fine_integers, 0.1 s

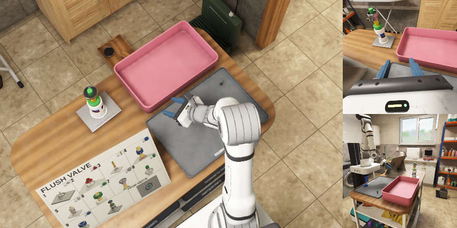R 532 -78 177, 75 30 -59, 36 -93 -1, 52. Base. Camera 3 266 1654, 32 -21 -93, -58 -81 -2
53215,-7820,17688,-26107,-4883,-13224,5238,0,0,0

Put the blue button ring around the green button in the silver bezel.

49688,-11524,15877,-26626,-3911,-13349,5838,-6,2,5
